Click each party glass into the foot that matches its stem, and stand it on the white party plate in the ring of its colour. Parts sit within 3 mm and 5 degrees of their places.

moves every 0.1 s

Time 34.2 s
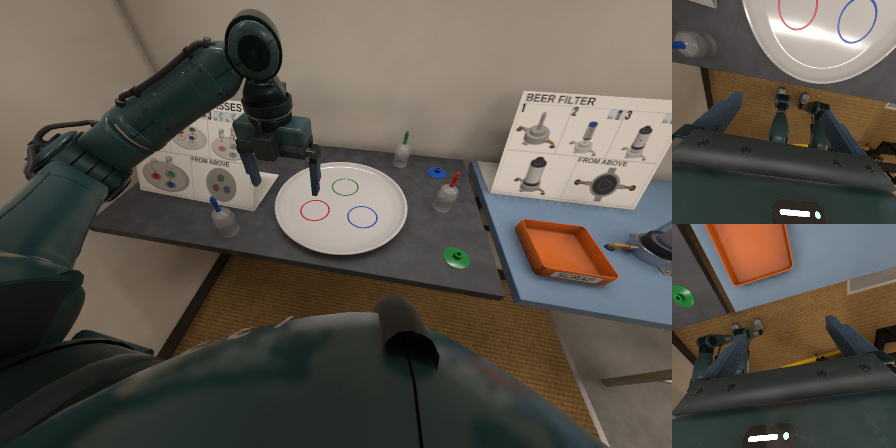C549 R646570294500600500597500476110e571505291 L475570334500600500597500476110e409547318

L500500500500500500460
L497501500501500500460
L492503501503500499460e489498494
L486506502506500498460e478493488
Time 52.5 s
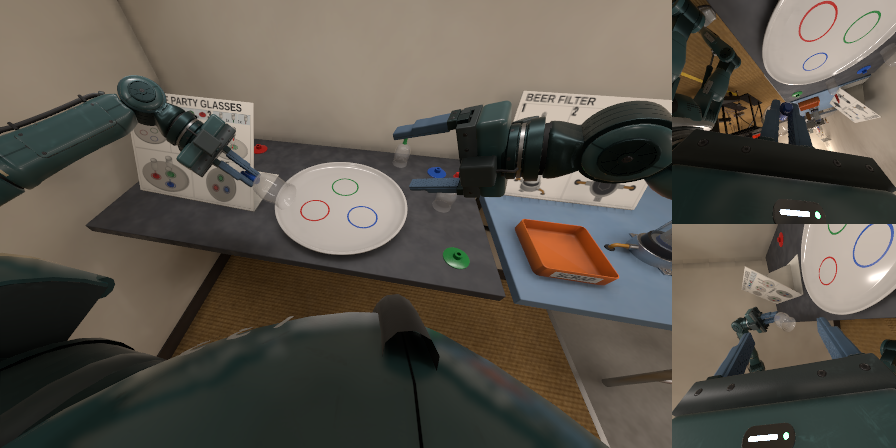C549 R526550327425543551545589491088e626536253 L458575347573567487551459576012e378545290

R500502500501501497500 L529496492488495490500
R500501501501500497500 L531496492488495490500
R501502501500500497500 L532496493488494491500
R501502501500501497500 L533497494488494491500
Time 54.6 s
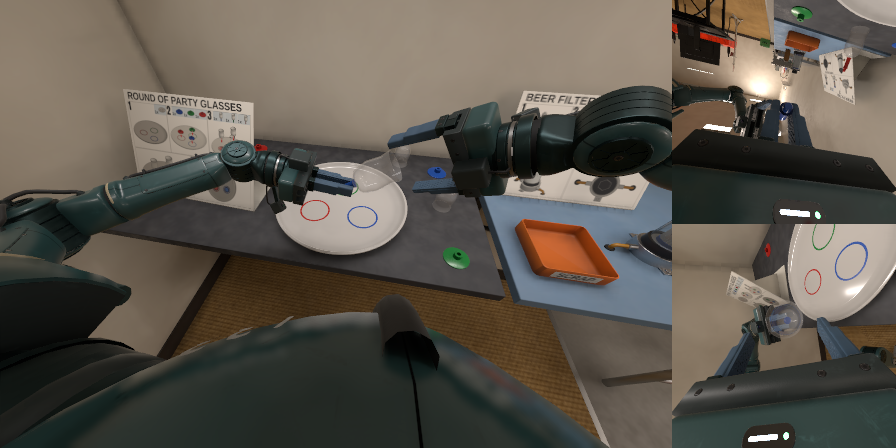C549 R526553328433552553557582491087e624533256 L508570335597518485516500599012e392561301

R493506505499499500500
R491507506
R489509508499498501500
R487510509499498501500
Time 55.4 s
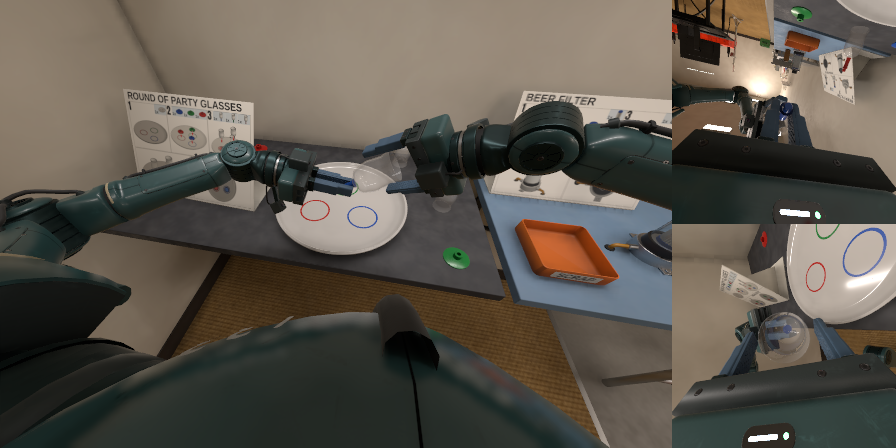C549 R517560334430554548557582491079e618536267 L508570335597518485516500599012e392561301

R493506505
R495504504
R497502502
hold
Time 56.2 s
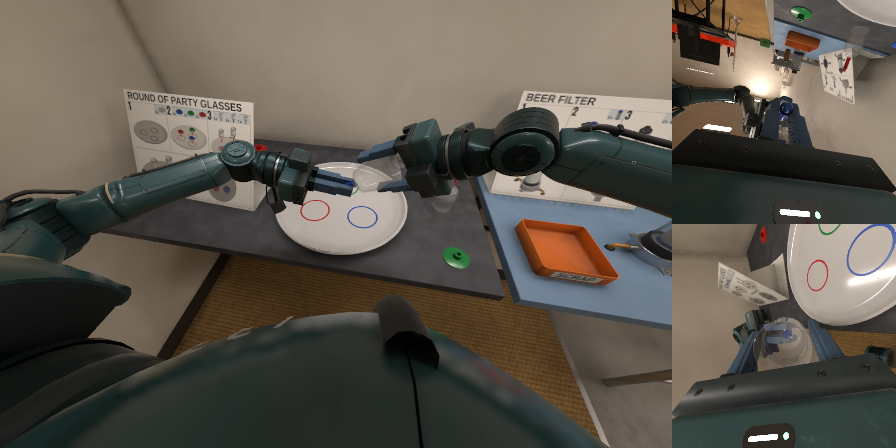C549 R514563336429553546556582491061e616538269 L508570335597518485516500599012e392561301

R500500500500500500460
R500500500500500500460
R500499500500500500490
R500499500500500500490
R500499500500500500490 L500500500
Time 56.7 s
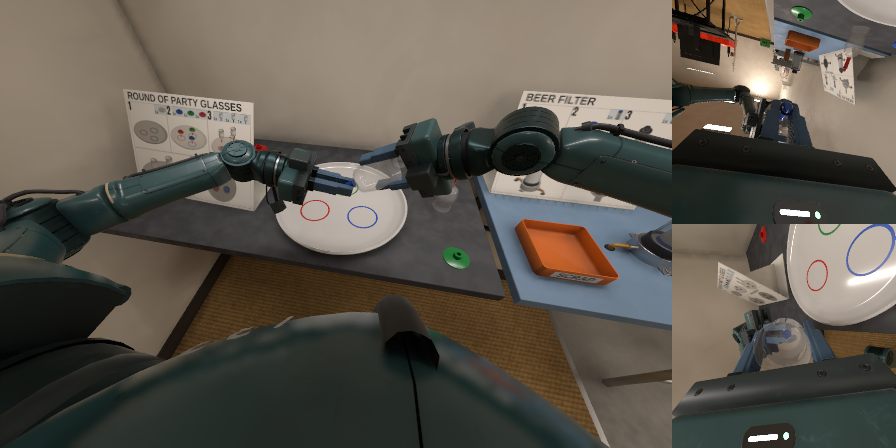C549 R515562336429554546557582491053e616537269 L508570335597517485516500599012e392561301

R500500500500500500490
hold
R500500500
hold
hold
L500500500500500500532
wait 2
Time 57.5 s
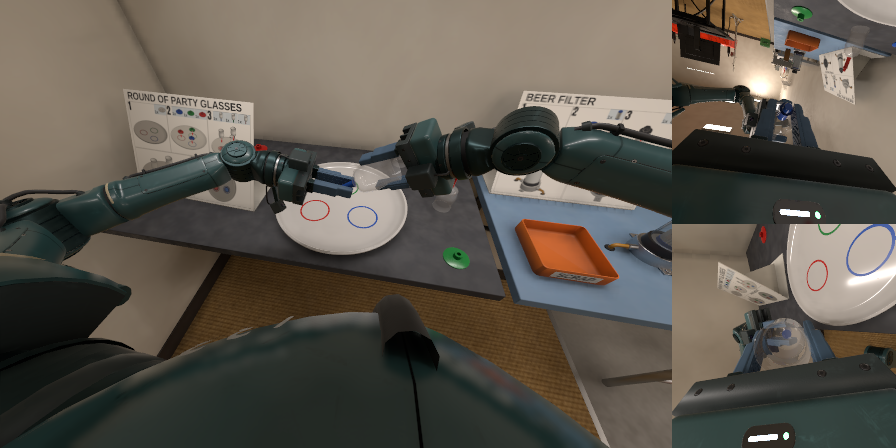C549 R515562336429554546556582491053e616537269 L508570335597517485516500599026e392561301

hold
hold
hold
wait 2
L496499500
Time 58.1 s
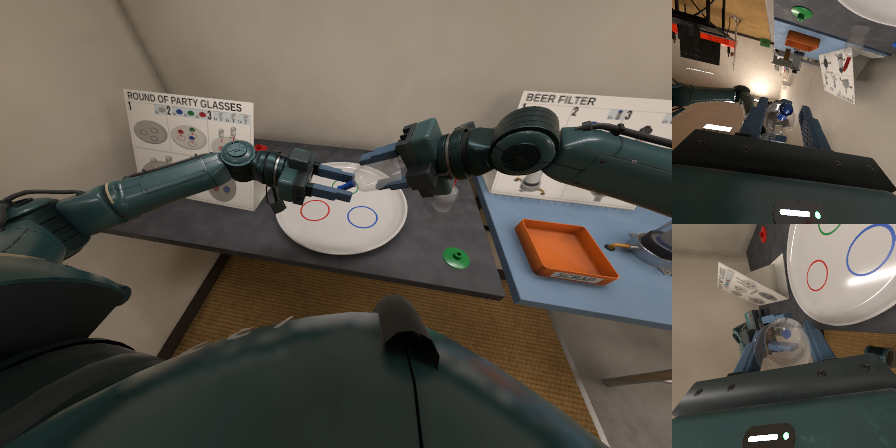C549 R515562336429554546556582491053e616537269 L508570335597517485516500599044e392561301

L491498501
L483497502
L476498503
L473498504502500501500
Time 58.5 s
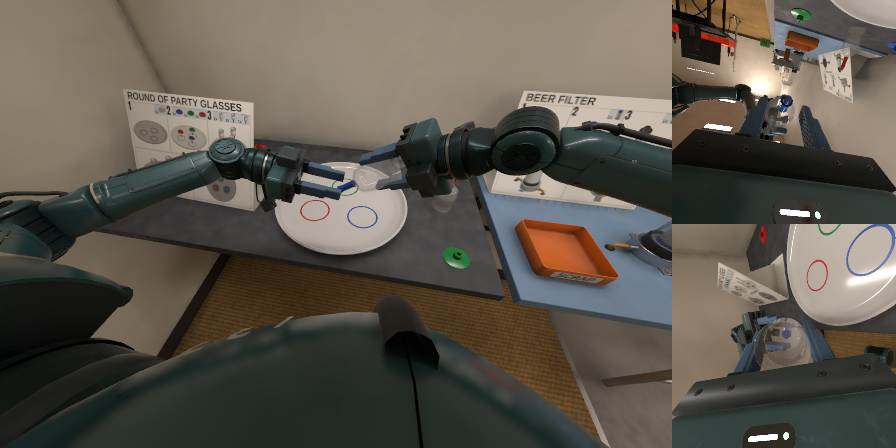C549 R515562336429554546556582491053e616537269 L501569336597518485516500599044e388560298

L475497504505502502500e488488491
L479496503508504503500
R502500501500500499500 L482496502511505504500
R504500503500500497500 L484497501513506506500
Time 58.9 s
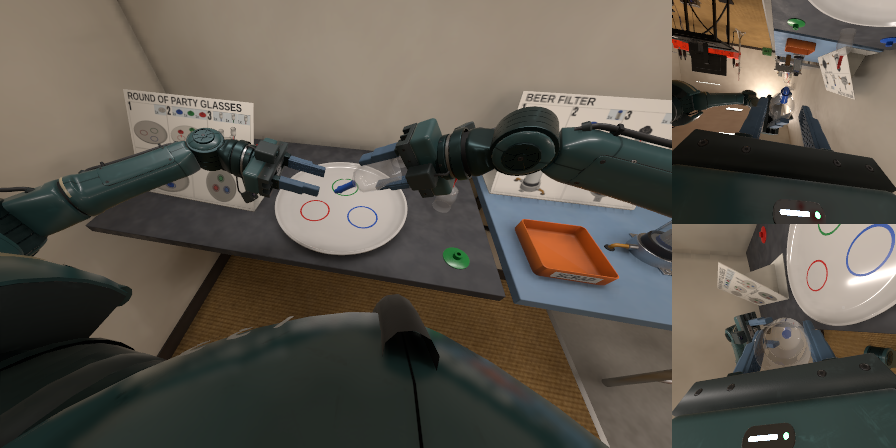C549 R515563336429554546557582491053e616537269 L492568337596523483520490597044e384555295

R506500505500500496500 L485498501514506506500
R507501506499500496500 L486498501515506506500
R509500507499500495500 L486499501514507506500
R510500507499499494500 L486498502514507506500
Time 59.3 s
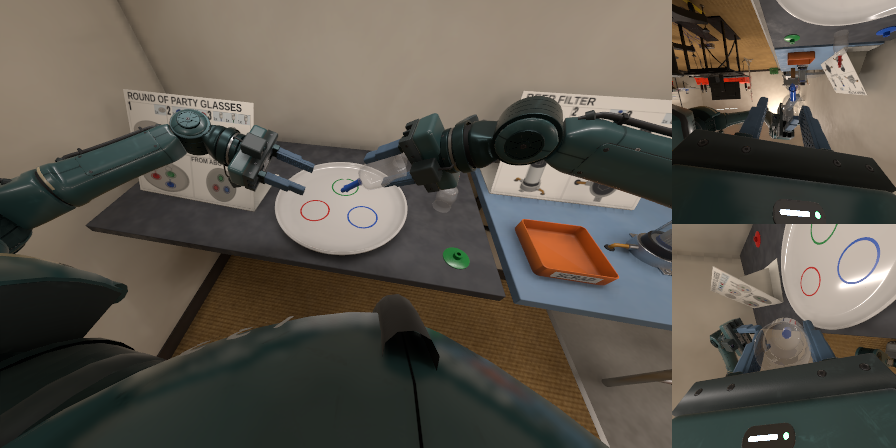C549 R518563339433559545562578490053e616536270 L486567337592535480530472591044e383552295

R510500506500499494500 L486499502514506506500
R510501506499499494500 L488498502514506506500
R511501506499500493500 L489498501514506505500
R511500508499500493500 L489499501514506505500
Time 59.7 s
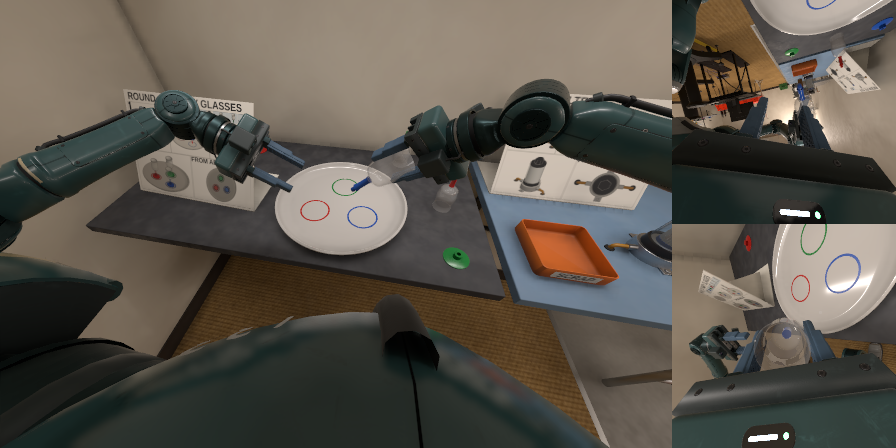C549 R522563341438565544569572490053e615534270 L480566338587546481541457581044e382550294

R510500508500500494500 L488499501514507506500
R510501508500499494500 L488499502514506506500
R511501507499499494500 L488499503514506506500
R512500508499500494500 L488498502514506506500
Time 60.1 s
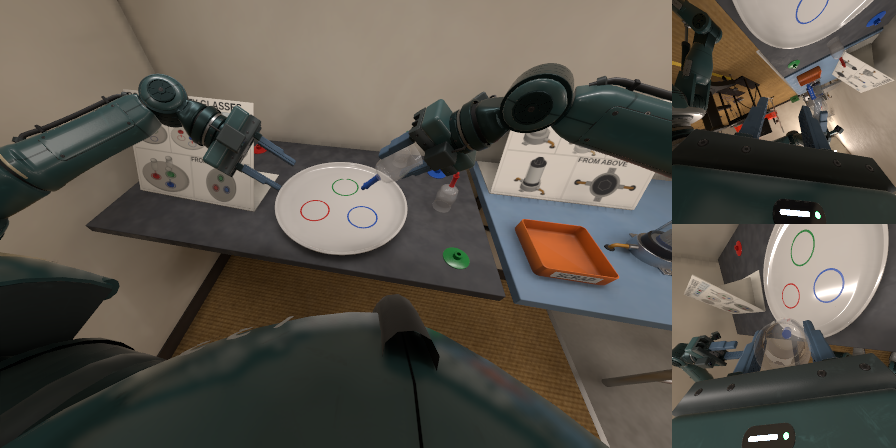C549 R527563345444571542575565490053e614532272 L475566339581557484552445566044e381548293

R511500508500500493500 L490498502514506506500
R511501507499500493500 L491499502514506506500
R511500507499499494500 L491499502514507505500
R511499507499499494500 L491499502514507505500
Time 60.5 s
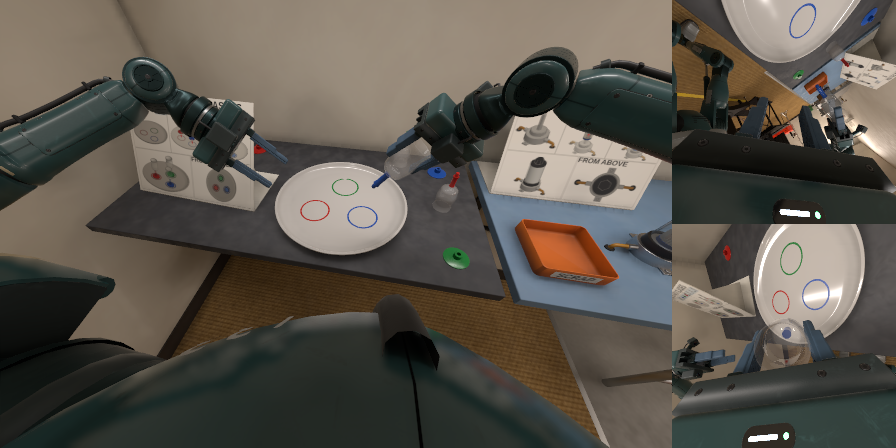C549 R532564348450576541581558490053e613530273 L471565340575566490562438548044e380546292

R511499508500500494500e497491502 L491498502514506506500
R511500507500500493500 L491498502514506506500
R511500507500499494500 L491498502514506506500
R511501507499499494500 L492499502514506506500
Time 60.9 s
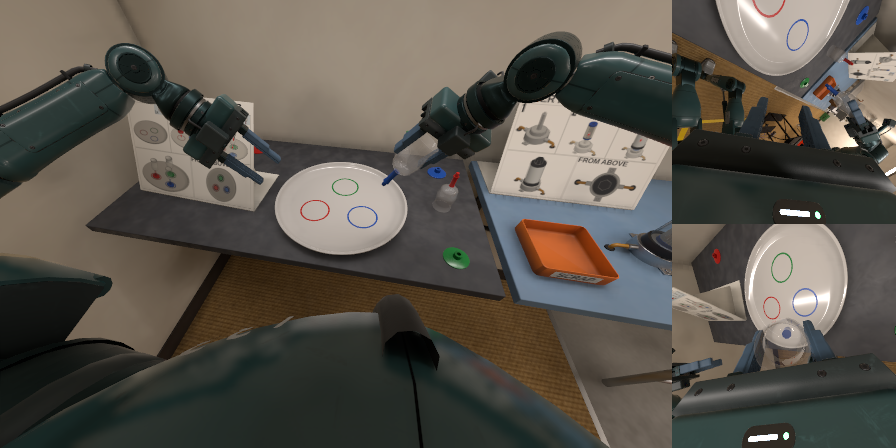C549 R536563351457581541586550491053e611527274 L467564341568573498570435529044e378544291

R511501507499500494500 L492499502514506506500
R511500507499500493500 L493498503514506505500
R510499507499500493500 L493498503514506505500
R510500507499500494500 L493498503514506506500
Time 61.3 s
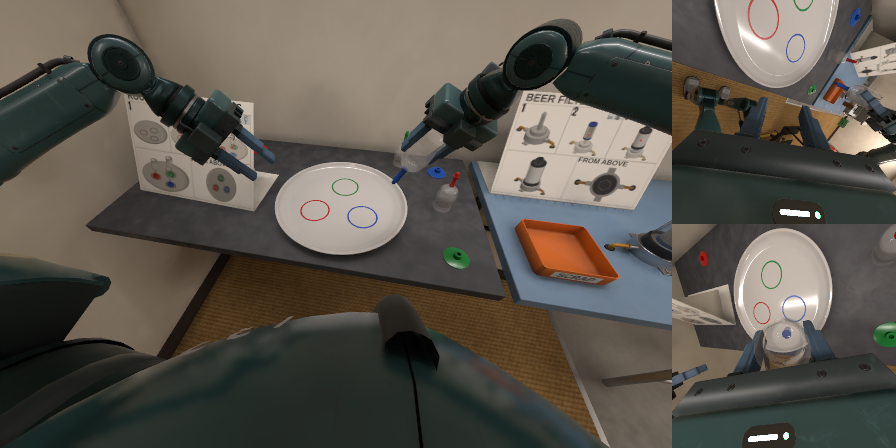C549 R540563353464585539590543490053e609525276 L464564342563577506576436512044e377543289

R511500507500499494500 L494498502514506506500
R511500507500499494500 L494498502514506506500
R511500507500500493500 L494499502514506506500
R510500507499500494500 L495499502514506505500
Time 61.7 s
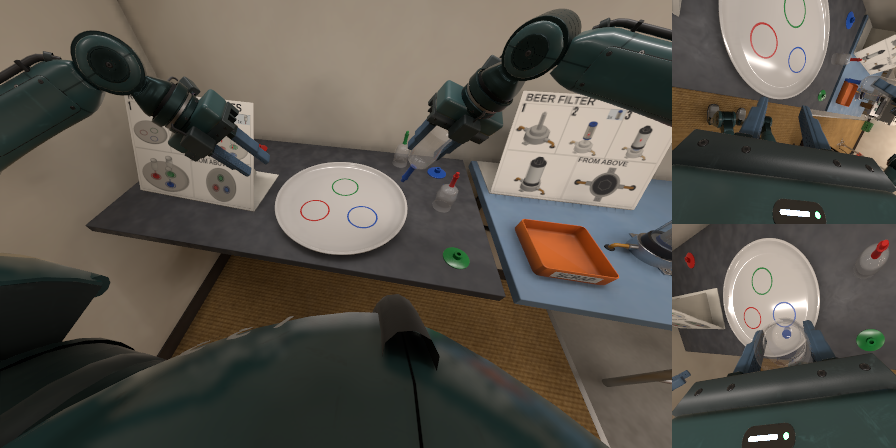C549 R545563356472588538594533491053e608523277 L461563343557580519582444490044e375541286

R511499507499499494500 L496498502514507505500
R511500508499499494500 L496498502514507506500
R512500508500500493500 L496498502514506506500
R512500508500500493500 L496499502514506506500
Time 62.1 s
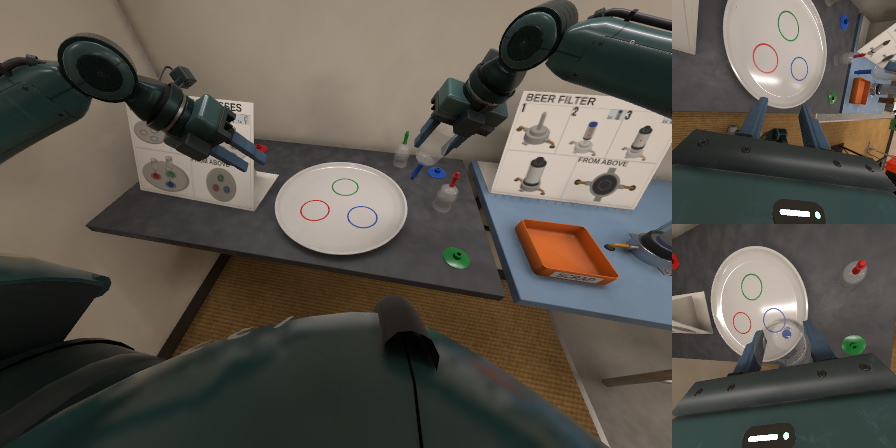C549 R550563360480591537597525491053e605522279 L460563344553579530584455471044e374540283

R511499507500500494500 L497499502514506505500
R511499507499499494500 L497499503514506505500
R511500507499499494500 L497499503514506506500
R511500507499499494500 L498499502514506506500
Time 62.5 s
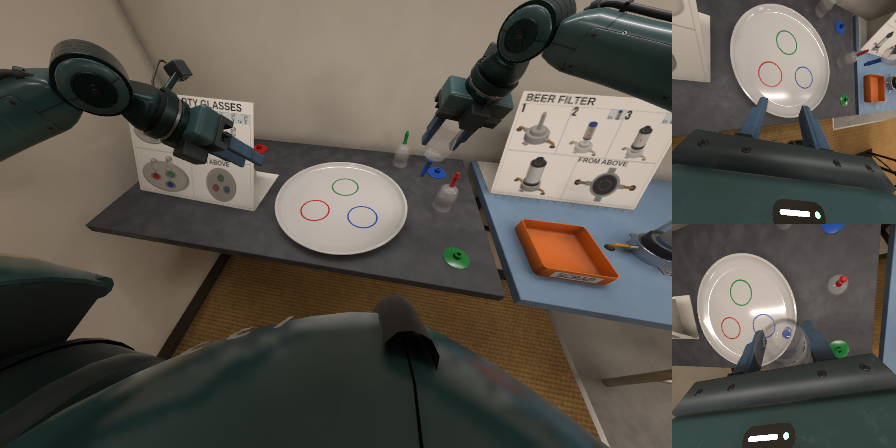C549 R555563363488593536598516492053e603520281 L458562345550576542584469456044e372538279

R511500507500500493500 L498498501514506505500
R511499507500500493500 L498498501514506505500
R511499507499500494500 L498498502514506506500
R510499506499499495500 L499498502513506505500
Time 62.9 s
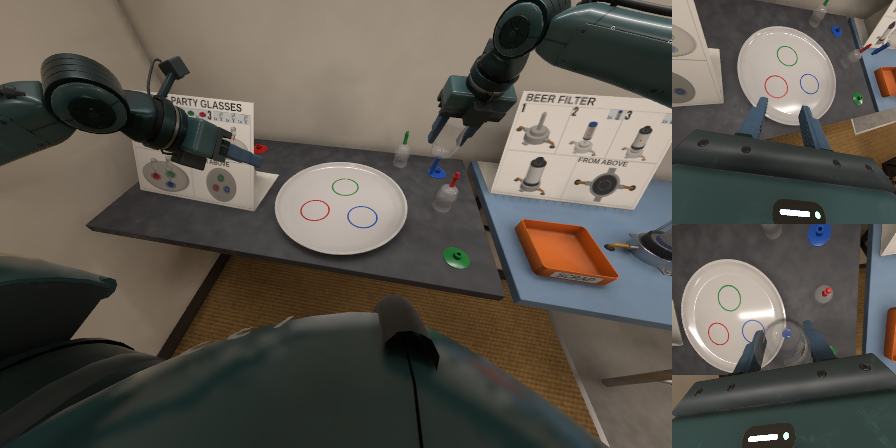C549 R560563366496594535599507492053e600519282 L457561346548570553581486444044e370536275

R509500506500499495500e495494502 L500498502512505504500
R507500504500500496500 L500499501509504504500
R505500504500500497500 L499500500506503503500
R503501503500500498500 L500500500504502502500
